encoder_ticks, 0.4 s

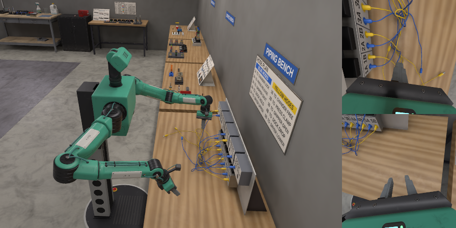R joints 83 106 -97 125 86 -45 -3, 433 -502 225, 50 20 -84, 36 -93 0, 33. L joints 58 29 -52 89 67 -103 -53, 638 158 187, -3 -13 -99, -98 18 1, 0. Torso joints 733. Base. Camera 387 -1402 1184, 1 87 -50, 100 1 3
2993,3258,948,3468,3023,1532,2011,33,2705,2376,1455,3055,2809,874,1442,0,733,0,0,2048

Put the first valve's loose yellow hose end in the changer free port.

3017,3367,893,3431,3191,1583,1728,34,2680,2310,1388,2938,2733,966,1340,0,733,0,0,2048
